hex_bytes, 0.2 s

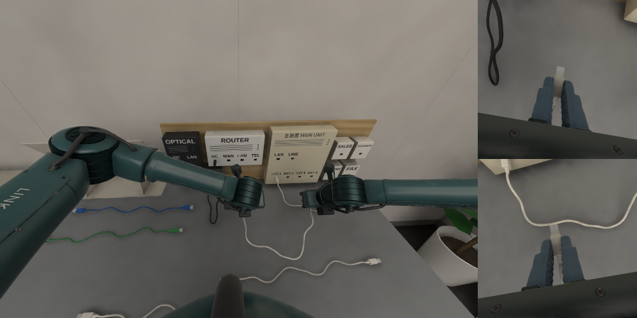R 241 450 352, -2 85 52, 100 0 5, 12. L 12 447 343, -3 85 52, 100 0 5, 12. Base. Camera 1334, 0 60 80, 100 0 0

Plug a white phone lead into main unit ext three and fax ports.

800800800800800800FFF800800800800800800FFF80075F800
